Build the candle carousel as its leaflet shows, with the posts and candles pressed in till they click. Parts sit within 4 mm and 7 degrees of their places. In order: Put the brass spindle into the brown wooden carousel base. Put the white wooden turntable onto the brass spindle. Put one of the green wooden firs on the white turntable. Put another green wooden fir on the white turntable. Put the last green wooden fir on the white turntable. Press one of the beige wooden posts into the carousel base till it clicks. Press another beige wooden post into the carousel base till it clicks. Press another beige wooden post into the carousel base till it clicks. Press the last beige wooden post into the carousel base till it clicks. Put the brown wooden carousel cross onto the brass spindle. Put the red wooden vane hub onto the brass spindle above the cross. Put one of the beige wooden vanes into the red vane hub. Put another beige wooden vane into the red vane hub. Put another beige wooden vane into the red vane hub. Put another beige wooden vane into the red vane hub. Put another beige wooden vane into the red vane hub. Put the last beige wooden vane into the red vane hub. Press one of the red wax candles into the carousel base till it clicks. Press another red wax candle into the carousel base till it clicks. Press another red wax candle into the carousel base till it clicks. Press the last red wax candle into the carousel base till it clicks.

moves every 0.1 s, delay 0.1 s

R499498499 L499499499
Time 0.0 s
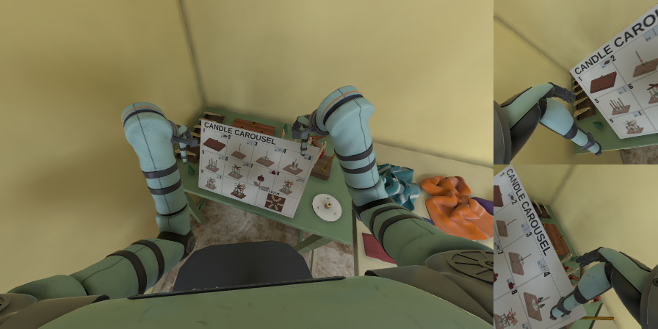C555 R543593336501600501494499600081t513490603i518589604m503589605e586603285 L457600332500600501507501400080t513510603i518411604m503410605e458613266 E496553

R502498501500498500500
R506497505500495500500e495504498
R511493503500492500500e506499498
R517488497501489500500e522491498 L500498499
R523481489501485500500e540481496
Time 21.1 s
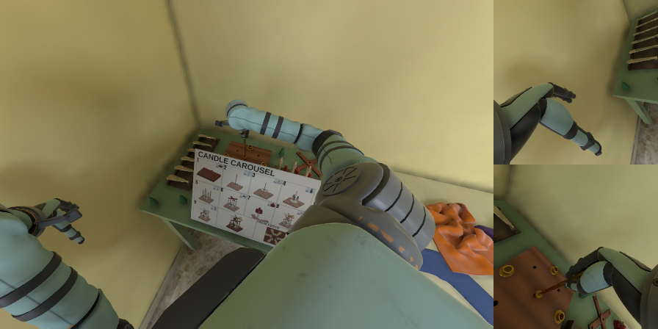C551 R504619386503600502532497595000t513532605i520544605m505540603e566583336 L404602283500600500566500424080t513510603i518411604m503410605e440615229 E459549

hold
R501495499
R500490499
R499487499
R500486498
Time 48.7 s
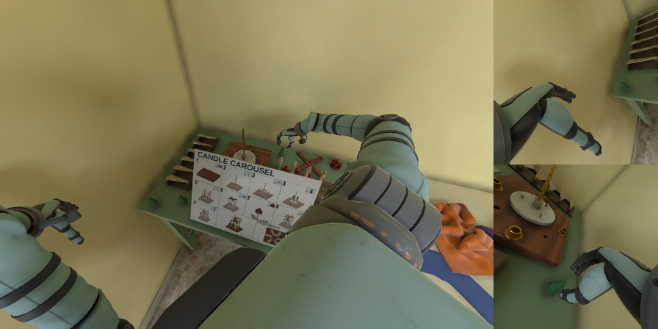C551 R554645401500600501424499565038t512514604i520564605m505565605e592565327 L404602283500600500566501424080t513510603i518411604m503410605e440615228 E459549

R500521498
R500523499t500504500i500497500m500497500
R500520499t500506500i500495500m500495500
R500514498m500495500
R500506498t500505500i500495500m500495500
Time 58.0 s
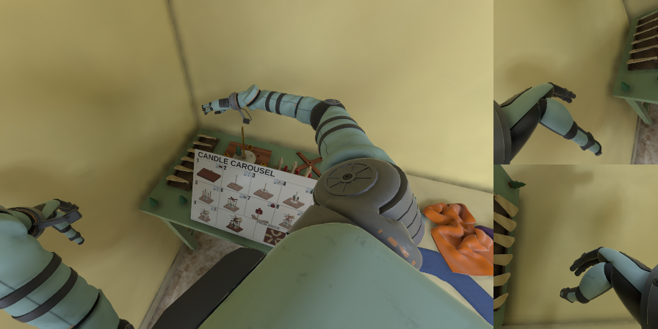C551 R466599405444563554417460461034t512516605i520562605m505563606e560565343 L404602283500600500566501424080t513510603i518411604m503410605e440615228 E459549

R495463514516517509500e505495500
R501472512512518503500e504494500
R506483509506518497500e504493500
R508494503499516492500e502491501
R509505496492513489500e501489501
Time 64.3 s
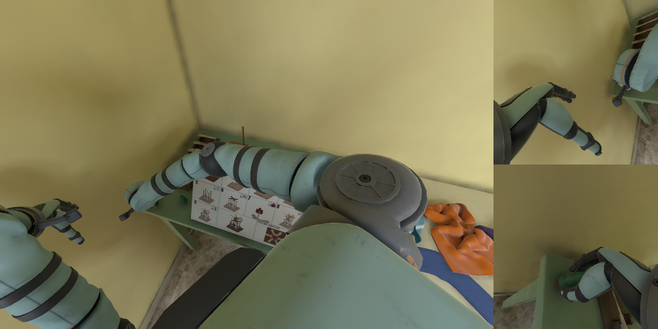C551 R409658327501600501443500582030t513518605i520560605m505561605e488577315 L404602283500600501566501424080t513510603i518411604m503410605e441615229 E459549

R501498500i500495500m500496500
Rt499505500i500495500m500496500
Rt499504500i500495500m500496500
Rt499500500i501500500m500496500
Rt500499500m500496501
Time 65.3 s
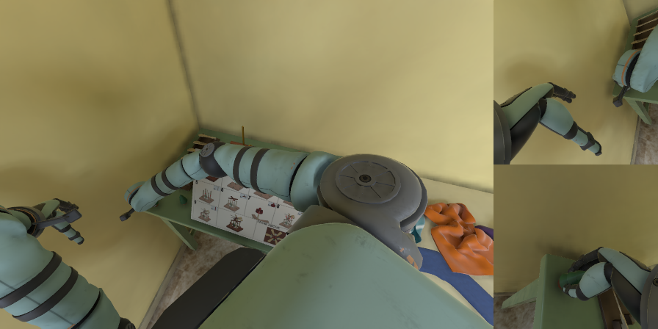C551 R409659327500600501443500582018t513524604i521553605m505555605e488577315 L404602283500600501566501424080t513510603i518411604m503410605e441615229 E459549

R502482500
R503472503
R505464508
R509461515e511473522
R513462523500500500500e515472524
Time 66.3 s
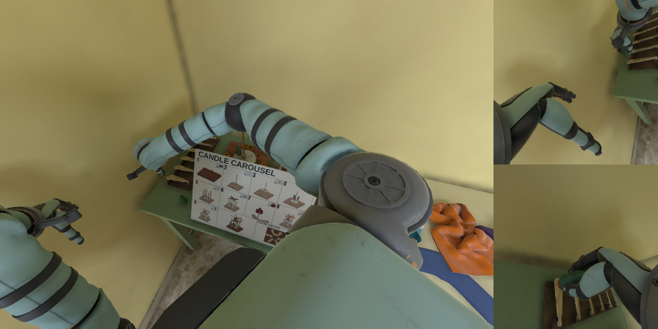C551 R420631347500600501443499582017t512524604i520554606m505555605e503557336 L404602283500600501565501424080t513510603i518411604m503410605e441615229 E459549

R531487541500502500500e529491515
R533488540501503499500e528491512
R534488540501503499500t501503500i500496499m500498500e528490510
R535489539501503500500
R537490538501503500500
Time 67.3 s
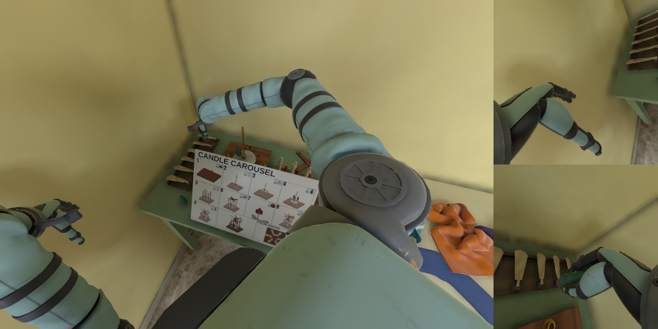C551 R459620390500600503451497587017t513524605i521553606m505554605e537548347 L404602283500600500565501424080t513510603i518411604m503410605e440615228 E459549

R545493525500503499500
R548495521501502499500
R551497516501502500500
R551500509
R547503502
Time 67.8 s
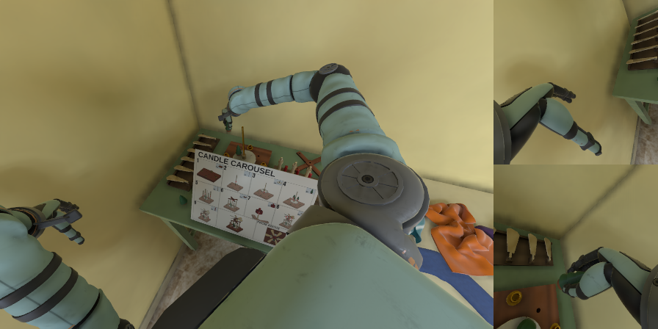C551 R487618404500600504456496590017t513524605i521553606m505554605e555544346 L404602283500600500565501424080t513510603i518411604m503410605e440615228 E459549

R542507494
R538512487
R532520479
R526526474
R519528473
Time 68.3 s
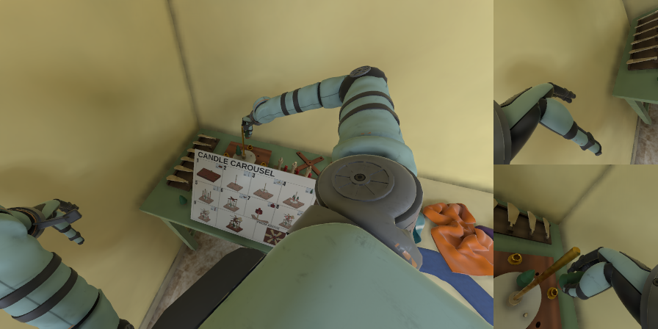C551 R509626398500600505456496590017t513524605i521553606m505554605e571544341 L404602283500600500565501424080t513510603i518411604m503410605e440615228 E459549

R511527475
R506522481e501509500
R503515486
R500506492
R500500496
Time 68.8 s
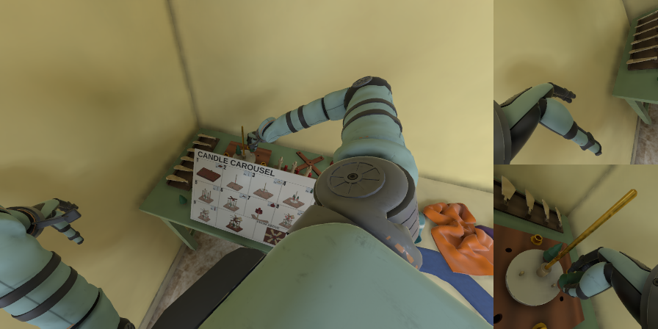C551 R513638388500600504456496590017t513524605i521553606m505554605e576548340 L404601283500600500565500424080t513510603i518411604m503410605e440615229 E459549

hold
hold
hold
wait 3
R499498498
hold
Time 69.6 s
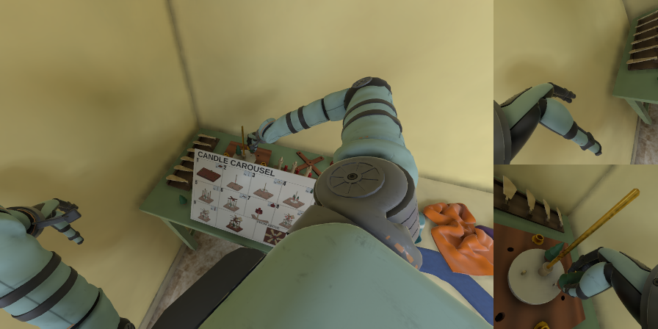C551 R513639388500600504456496590017t513524605i521553606m505554605e576548339 L404601283500600500566501424080t513510603i518411604m503410605e440615229 E459549

R499498498
hold
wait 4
R498499499500500498500
R496500500499500496500
R496503500499500496500
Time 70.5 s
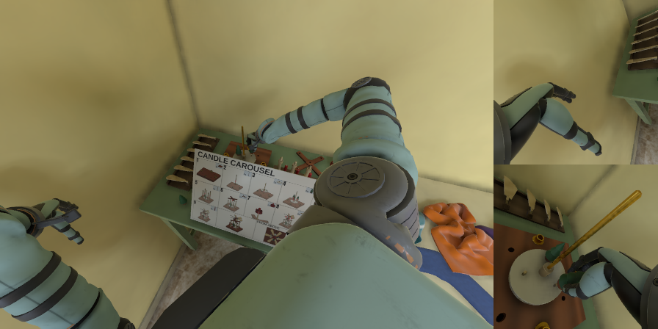C551 R513639388501600504456497590017t513524605i521553606m505554605e575549340 L404601283500600500566501424080t513510603i518411604m503410605e440615229 E459549

R498507500500500497500
R500507499
R500505498
R500504498
R500504498
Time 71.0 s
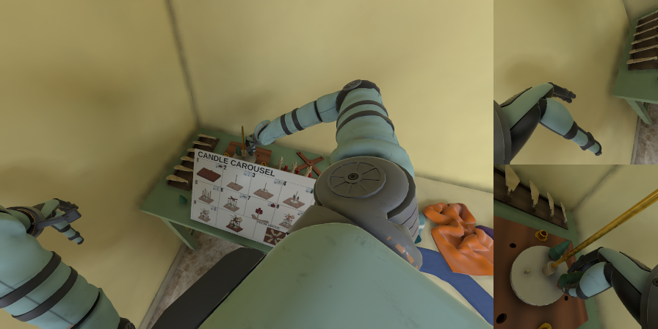C551 R512643388506600503456500590017t513524605i521553606m505554605e572551341 L404601283500600500566501424080t513510603i518411604m503410605e440615229 E459549

R500505498
R500505498
R500502498
R500499499
hold
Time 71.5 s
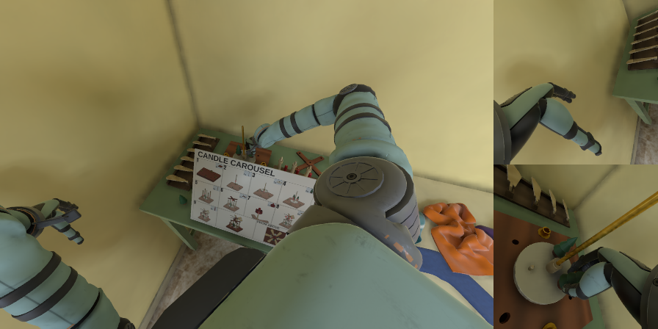C551 R512646388506600503456500590017t513524605i521553605m505554605e572553341 L404601283500600500566501424080t513510603i518411604m503410605e440615229 E459549

hold
hold
hold
Rt500502500i500499500m500500499
Rt501500500i500499500m500499500
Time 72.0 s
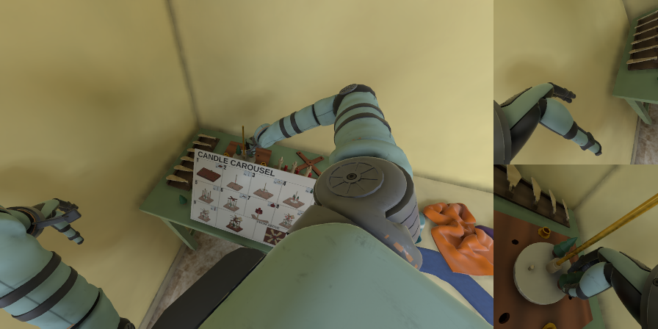C551 R512646388506600503456500590017t513524605i521553606m505554605e572553341 L404601283500600500566501424080t513510603i518411604m503410605e440615229 E459549

Rt500499500i500501500m500501500
Rt500498500i500502500m500502501
Rt500498500i500503500m500503500
Rt500497500i500503500m500503500
Rt500493500i500508500m500507500
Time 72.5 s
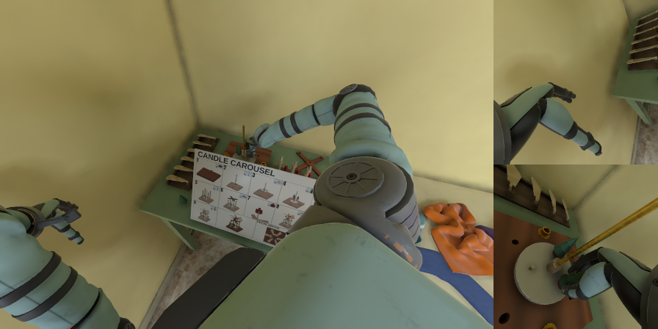C551 R512646388506600503456500590022t512521605i521555606m505556605e572553341 L404601283500600500566501424080t513510603i518411604m503410605e440615229 E459549

Rt500495500i499507500
hold
hold
hold
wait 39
R499495498
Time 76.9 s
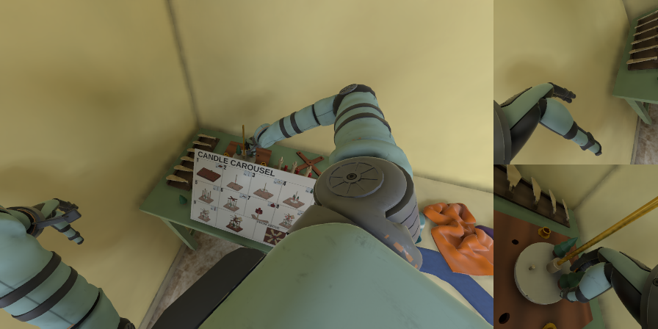C551 R512646388506600503456500590034t512516605i520563606m505563606e572553341 L404601283500600500566501424080t513510603i518411604m503410605e440615229 E459549

R499488499
R500481499
R500476498
R500474498
R501476498
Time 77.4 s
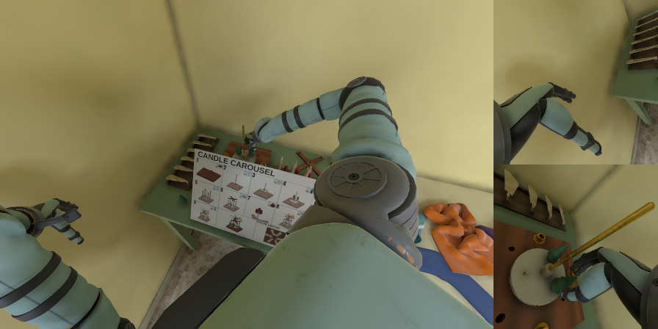C551 R512638388506600503456499590034t512516605i520563606m505563606e573549341 L404601283500600500566501424080t513510603i518411604m503410605e440615229 E459549

R500483499
R500492499
hold
hold
hold
hold
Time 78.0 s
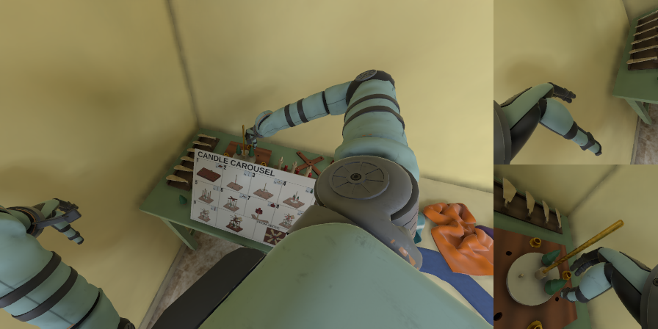C551 R512632388506600503456500590034t512516605i520563606m505563606e575545340 L404601283500600500566501424080t513510603i518411604m503410605e440615229 E459549

R503489507t500498500i500502500m500502500
R505480516
R503473522
R499468525
R491467523500501500500
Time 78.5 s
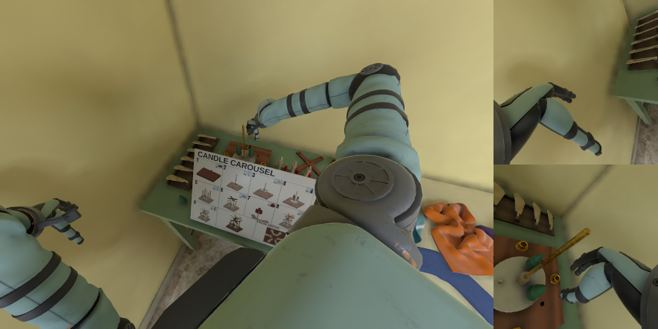C551 R513624396506600503456500590038t512514605i520564606m505565606e575541339 L404601283500600500566501424080t513510603i518411604m503410605e440615229 E459549

R483469519e484492506
R474472513500501501500e479493508
R465475505500502501500
R459478496500502501500
R455481488500502501500
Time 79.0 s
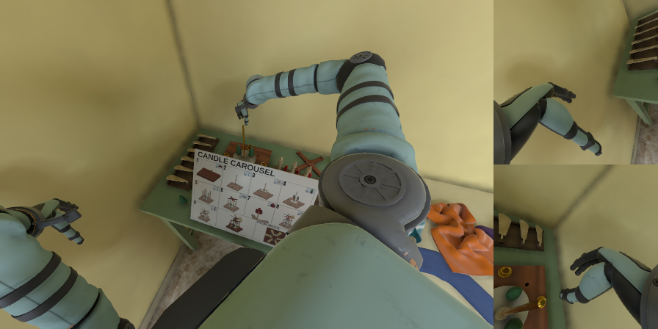C551 R500609404504600502458500591038t512514605i520565606m505565606e567537342 L404601283500600500566501424080t513510603i518411604m503410605e440615229 E459549

R453485481500502501500
R452489476500502501500
R454492471
R457495467500502501500
R461498463e470499503
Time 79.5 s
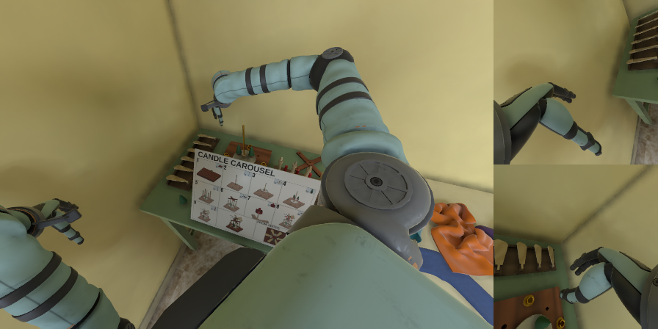C551 R474603392503600501461500592038t512514605i520565606m505565606e552537346 L404601283500600500566501424080t513510603i518411604m503410605e440615229 E459549

R464502460e471498501
R467505458500501501500
R470507457500502501500
R472512457
R474517456500501500500
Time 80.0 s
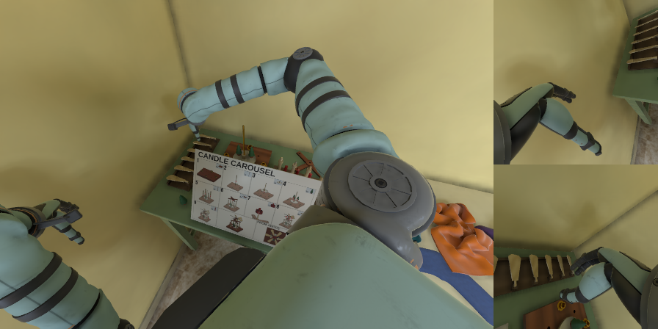C551 R455607370501600502464499593038t512514605i520565606m505565606e537537347 L404602283500600500566501424080t513510603i518411604m503410605e440615228 E459549

R476520455
R478523455500501501500
R481528456e468516492
R485532458e468519490
R489534461500501500500e472524489
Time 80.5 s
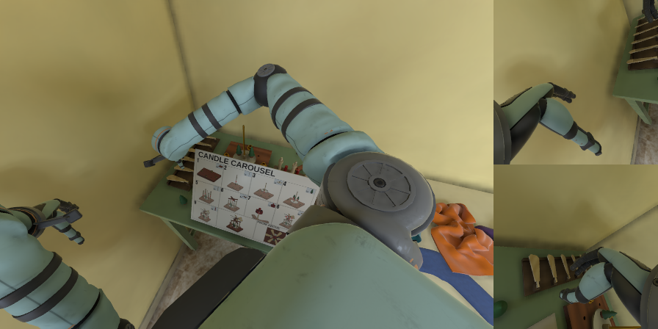C551 R443621347501600502466499594038t512514605i520565606m505565606e519544344 L404602283500600500566501424080t513510603i518411604m503410605e440615229 E459549

R492536464e475527488
R495536471e482527489
R498533477e487526490
R500526484e491520492
R501519490e495514494
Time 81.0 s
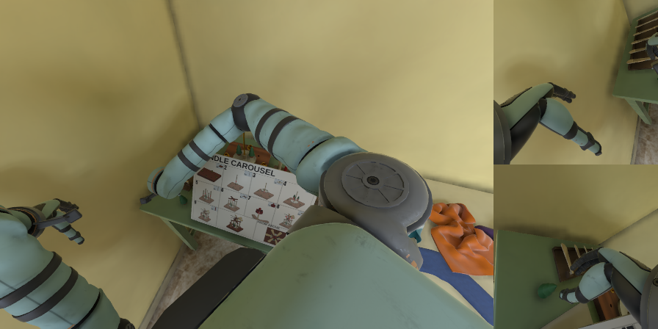C551 R440641331501600501467499594038t512514605i520565606m505565606e506558338 L404602283500600500566501424080t513510603i518411604m503410605e441615229 E459549

R501509495
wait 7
R501499499
hold
hold
hold
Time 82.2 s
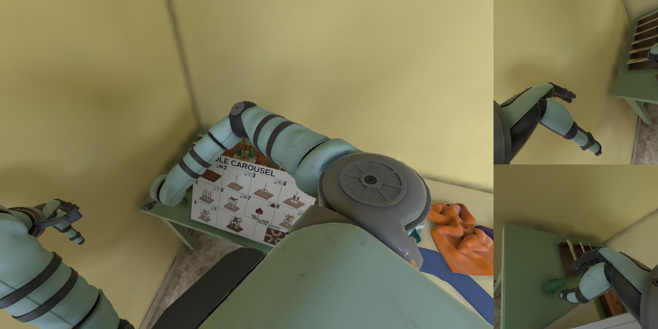C551 R440645329501600501466499594038t512514605i520565606m505565606e505562336 L404602283500600500566501424080t513510603i518411604m503410605e440615229 E459549

R500507501
R499516502499500501500
R499521502
R500524501t501505500i500496500m500497500
R501521500t501507500i500494500m500494500
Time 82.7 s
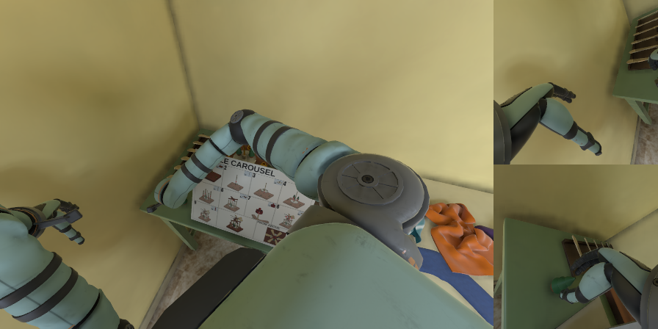C551 R439653330500600500467500594038t512514605i520564606m505565606e505567335 L404602283500600500566501424080t513510603i518411604m503410605e440615229 E459549

R501514499t500508500i500494500
R501507499t500507499i500494499m500494499
Rt500506500i500494500m500494500
Rt500505500i500494500m500495500
Rt500500499i500497500m500495500
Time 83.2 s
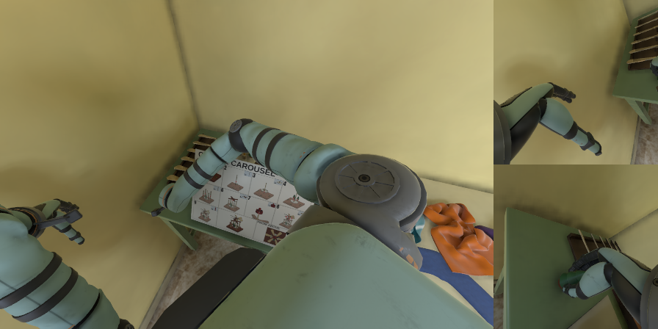C551 R439659330500600500466500594020t513524605i520556605m505556605e505573332 L404602283500600501566501424080t513510603i518411604m503410605e440615229 E459549

Rt500503499m500499499
Rt500505498m500499499
hold
Rt501505499
hold
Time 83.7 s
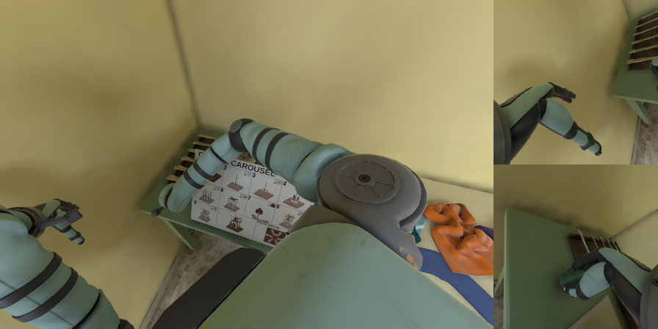C551 R439659330500600500466500594018t512525604i520555606m505555605e505573333 L404602283500600500566501424080t513510603i518411604m503410605e440615229 E459549

hold
R500490500
R500480500e499485505
R501471501
R502463502
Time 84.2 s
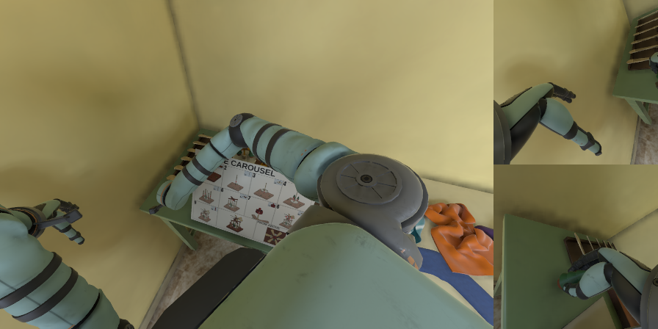C551 R439655330500600501467499594017t513525604i520555606m505555605e505569334 L404602283500600500566501424080t513510603i518411604m503410605e440615229 E459549

R503456506500498499500
R503452510500497499500
R503451517501495500500i499497499e514464512
R503453523501493500500
R504458530500491500500
